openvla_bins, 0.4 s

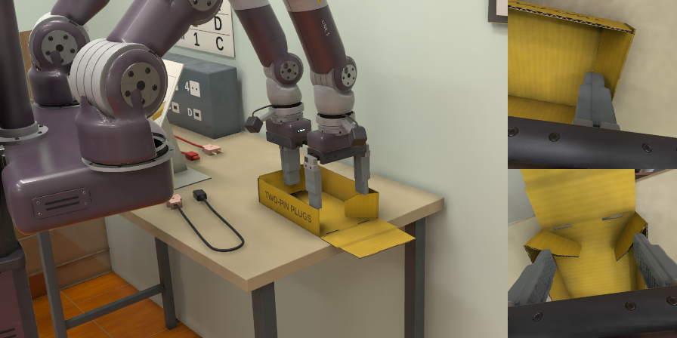R 155 45 1359, 8 94 34, -87 23 -44, 93. L 76 18 1500, 9 95 30, -50 -22 84, 0. Base. Camera 1374, -7 -94 -34

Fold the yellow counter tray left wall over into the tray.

128 128 128 128 128 128 255 125 132 136 129 128 130 0 128 128 128
